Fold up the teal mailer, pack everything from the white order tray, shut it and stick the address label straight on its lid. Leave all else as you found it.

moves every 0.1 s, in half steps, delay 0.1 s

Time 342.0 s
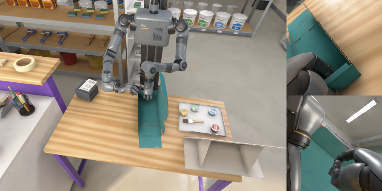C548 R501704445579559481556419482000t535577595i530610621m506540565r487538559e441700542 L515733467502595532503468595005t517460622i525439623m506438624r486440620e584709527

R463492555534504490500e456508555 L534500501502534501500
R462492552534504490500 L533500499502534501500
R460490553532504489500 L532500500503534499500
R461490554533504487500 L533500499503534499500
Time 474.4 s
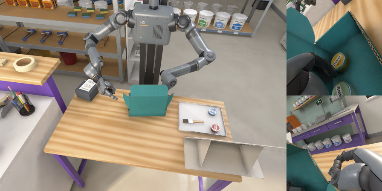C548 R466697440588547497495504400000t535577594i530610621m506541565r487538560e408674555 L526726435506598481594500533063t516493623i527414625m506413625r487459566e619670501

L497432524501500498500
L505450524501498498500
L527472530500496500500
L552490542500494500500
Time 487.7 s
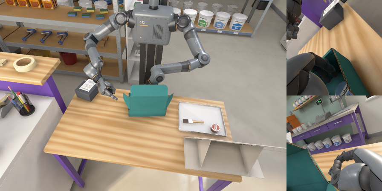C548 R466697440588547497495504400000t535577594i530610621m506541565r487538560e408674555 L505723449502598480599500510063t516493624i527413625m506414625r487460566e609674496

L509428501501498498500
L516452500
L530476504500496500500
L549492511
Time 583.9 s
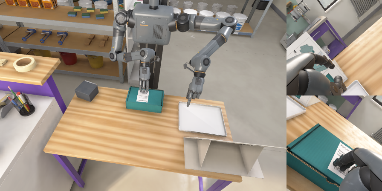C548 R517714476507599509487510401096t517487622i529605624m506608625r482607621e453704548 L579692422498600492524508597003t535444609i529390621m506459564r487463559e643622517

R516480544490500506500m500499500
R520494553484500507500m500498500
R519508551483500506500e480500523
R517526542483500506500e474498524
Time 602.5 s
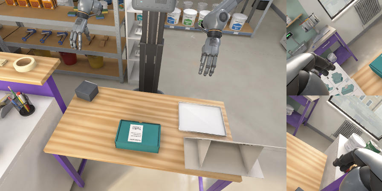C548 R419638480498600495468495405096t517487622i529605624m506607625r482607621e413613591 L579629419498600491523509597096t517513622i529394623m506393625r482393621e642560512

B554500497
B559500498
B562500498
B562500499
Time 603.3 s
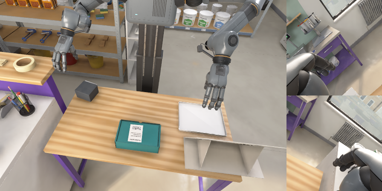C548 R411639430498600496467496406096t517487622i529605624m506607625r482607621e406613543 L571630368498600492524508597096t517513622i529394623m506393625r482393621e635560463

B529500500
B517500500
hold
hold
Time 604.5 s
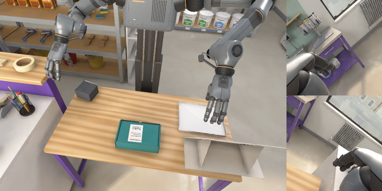C548 R409639417498600496467496406096t517487622i529605624m506607625r482607621e405613530 L569630355498600492524508597096t517513622i529394623m506393625r482393621e633560450

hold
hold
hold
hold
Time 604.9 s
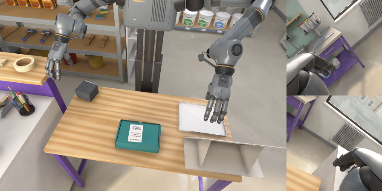C548 R409639417498600496467496406096t517487622i529605624m506607625r482607621e405613530 L569630355498600492524508597096t517513622i529394623m506393625r482393621e633560450

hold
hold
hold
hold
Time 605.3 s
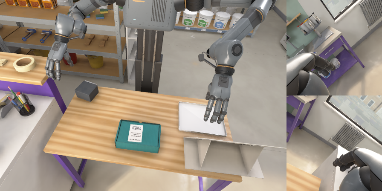C548 R409639418498600496467496406096t517487622i529605624m506607625r482607621e405613530 L569630355498600492524508597096t517513622i529394623m506393625r482393621e633560450

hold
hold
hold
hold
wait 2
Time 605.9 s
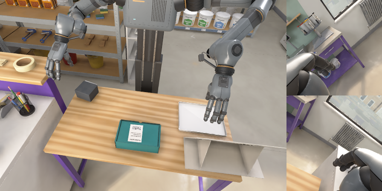C548 R409639418498600496467496406096t517487622i529605624m506607625r482607621e405613530 L569630355498600492524508597096t517513622i529394623m506393625r482393621e633560450

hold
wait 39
L531506483508498498500t500488502i500505501m500505500r500505500
L562514467516496496500i499510501m500511500r501511500
L573520459519496495500i499511501m500512500r501511500
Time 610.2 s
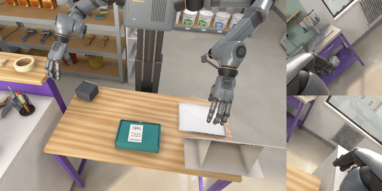C548 R409639418498600496467496406096t517487622i529605624m506607625r482607621e405613530 L574631353499600496523504597095t517507623i529397624m506396625r482396622e633560449

L573526459519496495500t500494500i499511500m500512500r501510499
L572532461519494495500t500495500i499505500m500505500r500504500
L570534465518494497500t500498500i500501500m500501500r500504500
L566538471518496497500t500493500i500504500m500502500r500503500
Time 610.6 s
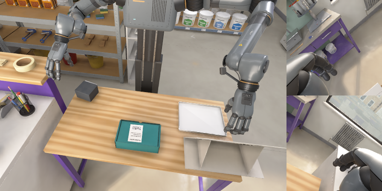C548 R409639417498600496467496406096t517487622i529605624m506607625r482607621e405613530 L590638345502599512519488597073t517498623i528409625m506408625r483407621e630562444

L564542475519496495500t500498500i500502500r500502500
L563546477519494495500t500496500i500502500m500501500r500501500
L561546480517494494500t500502500m500501500
L559550486515496495500e472524465
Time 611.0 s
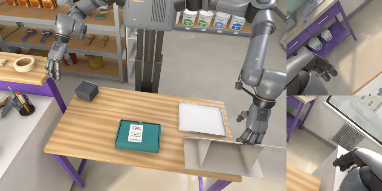C548 R409639418498600496467496406096t517487622i529605624m506607625r482607621e405613530 L604647340504596527515473595068t517495624i527411625m506409625r483409621e625568436

L559552491514498496500
L555558493512498495500
L547564495509498496500
L530558504504498498500
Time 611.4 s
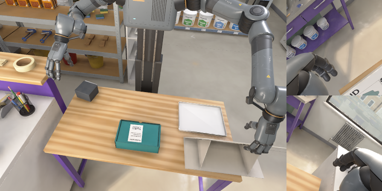C548 R409639418498600496467496406096t517487622i529605624m506607625r482607621e405612530 L616659338505593537513463592070t517496624i527411625m506410625r484409621e618575428

L512554514
L506548522
L505548524
L504550521
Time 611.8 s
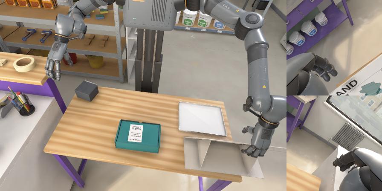C548 R409639417498600496467496406096t517487622i529605624m506607625r482607621e405612530 L619671342506592538512462592070t517497624i527411625m506410625r484409621e616581427

L501550517
L501532510
hold
hold
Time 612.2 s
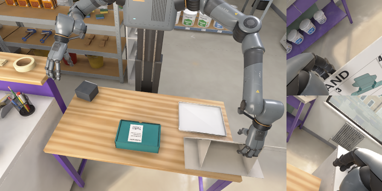C548 R409639417498600496467496406096t517487622i529605624m506607625r482607621e405612530 L619680345506592538512462592070t517497624i527411625m506410625r484409621e616586428

hold
hold
hold
Lt500495500i500505500m500505500r500505500
hold
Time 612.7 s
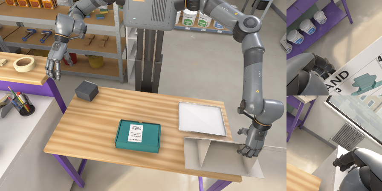C548 R409639418498600496467496406096t517487622i529605624m506607625r482607621e405612530 L619679345506593538512462592070t517497624i527411625m506410625r484409621e617585428

Lt500495500i500505500m500505500r500505500
L500500500t500495500i500505500m500505500r500505500
Lt500496500i500505500m500505500r500505500
Lt500496500i500505500m500505500r500505500
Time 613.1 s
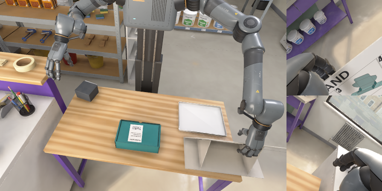C548 R409639417498600496467496406096t517487622i529605624m506607625r482607621e405612530 L619679345506593538512462592058t517491624i527417625m506416625r484415621e616585428

Lt500496500i500505500m500505500r500505500
Lt500496500i500505500m500505500r500505500
Lt500496500i500505500m500505500r500505500
Lt500496500i500505500m500505500r500505500
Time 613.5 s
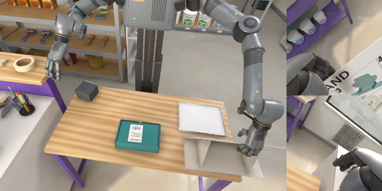C548 R409639417498600496467496406096t517487622i529605624m506607625r482607621e405612530 L619680345506592538512462592047t517486624i526423625m506422625r485422621e616586428

Lt500496500i500505500m500505500r500505500
Lt500496500i500505500m500505500r500505500
Lt500496500i500505500m500505500r500505500
Lt500496500i500505500m500505500r500505500
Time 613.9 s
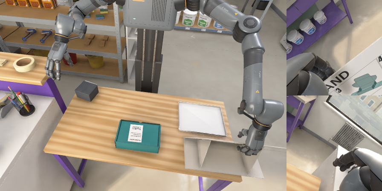C548 R409639418498600496467496406096t517487622i529605624m506607625r482607621e405612530 L619679345506593538512462592037t517482624i526429625m506428625r485428621e616586428

Lt500496500i500505500m500505500r500505500
Lt500495500i500505500m500505500r500505500
Lt500495500i500505500m500505500r500505500
Lt500495500i500505500m500505500r500505500
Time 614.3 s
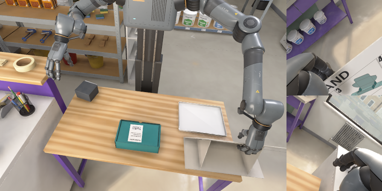C548 R409639418498600496467496406096t517487622i529605624m506607625r482607621e405612530 L619680345506593538512462592026t517477624i525435625m506435625r486434621e616586428

Lt500495500i499505500m500505500r500505500
Lt500495500i499505500m500505500r500505500
Lt500495500i499506500m500505500r500506500
Lt499495500i499506500m500505500r500506500
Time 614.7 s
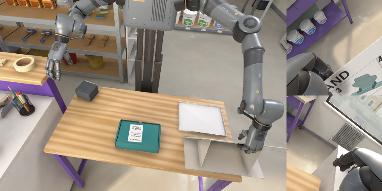C548 R409639418498600496467496406096t517487622i529605624m506607625r482607621e405612530 L619679345506593538512462592014t517471624i525441625m506441625r486440621e616586428

Lt499495500i500501500m500506500r501506500
Lt500495500m500505500r500505500
Lt500494500
Lt500494500m500500499r500500499
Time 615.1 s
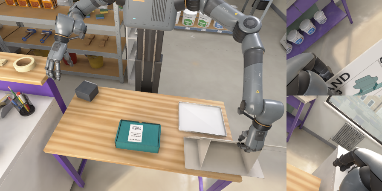C548 R409639417498600496467496406096t517487622i529605624m506607625r482607621e405612530 L619680344506593538512462592003t517465624i524444625m506447625r487446622e616586428

Lt501494498i500505498m500503498r500503499
Lt502482493i499512496m500508496r500505498
Lt504473486i499517492m500512494r500506497
Lt504469484i499516492m500512494r501507497
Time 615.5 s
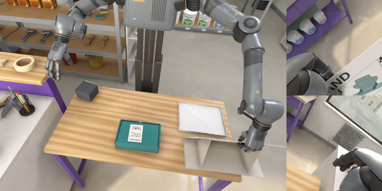C548 R409639417498600496467496406096t517487622i529605624m506607625r482607621e405612530 L619680345506592538512462592000t517462624i524447624m506447625r487447622e616586428

Li499516492m500512494
Lt505470485i499516493r500505498
Lr500506497
L500496500
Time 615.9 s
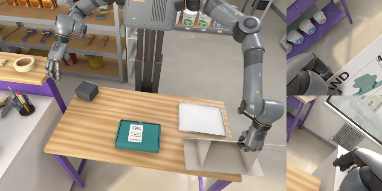C548 R409639417498600496467496406096t517487622i529605624m506607625r482607621e405612530 L619680345506592538512462592000t516461623i524447624m506448625r487448621e616586428

hold
L500496500
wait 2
L502490513
L504482525e528468519
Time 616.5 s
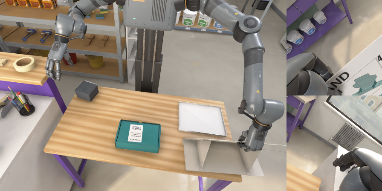C548 R409639417498600496467496406096t517487622i529605624m506607625r482607621e405612530 L619679345506593538512462592000t516461623i524448624m506448625r487448621e617585428

L508478537
L507476544500500500500
L506474545r500504498
L504472540502502501500
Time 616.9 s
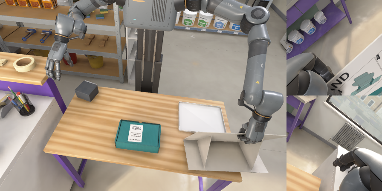C548 R409639417498600496467496406096t517487622i529605624m506607625r482607621e405612530 L621675353506593537512462592000t517461623i524447624m506449625r487450620e624578435

L505466531
L504458521500502500500i499517492r500502500
L503448511
L500440507503502499500
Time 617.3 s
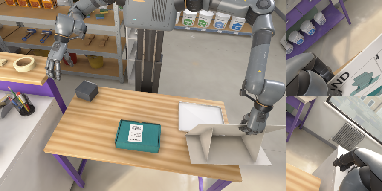C548 R409639417498600496467496406096t517487622i529605624m506607625r482607621e405612530 L622667359506593537514463592000t517461623i524447624m506449625r487450620e630571442

L498436503
L496440502
L498450503
L497462501500502500500
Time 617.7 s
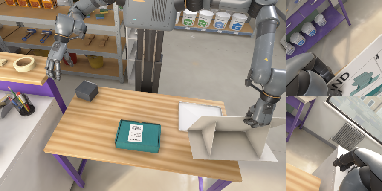C548 R409639417498600496467496406096t517487622i529605624m506607625r482607621e405612530 L622654360507592537514462591000t517461623i524447624m506449625r487450621e632565446

L500478500
hold
L500498500
hold
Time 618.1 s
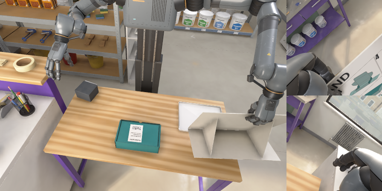C548 R409639417498600496467496406096t517487622i529605624m506607625r482607621e405612530 L622650360507593537515462591000t517461623i524447624m506449625r487450621e632564447

hold
hold
L499498502
hold
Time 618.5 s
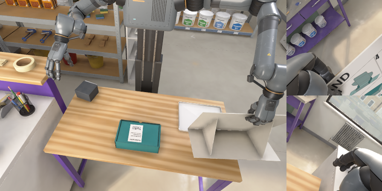C548 R409639417498600496467496406096t517487622i529605624m506607625r482607621e405612530 L622650360507593537515462591000t517461623i524447624m506449625r487450621e632564447

hold
L499498502
hold
hold
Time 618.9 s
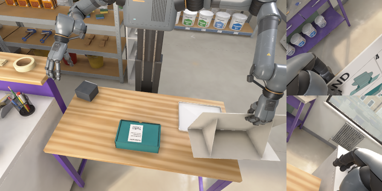C548 R409639417498600496467496406096t517487622i529605624m506607625r482607621e405612530 L621651360507593537515462591000t517461623i524447624m506449625r487450621e632564447

B496500500
B485500500
B470500500
B457500500
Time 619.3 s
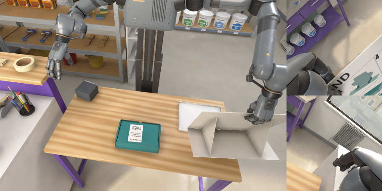C548 R410639420498600497467497406096t517487622i529605624m506607625r482607621e405612533 L622651363507592538515461591000t517461623i524447624m506449625r487450621e633564450

B449500500
B446500500
B449500500
B458500500
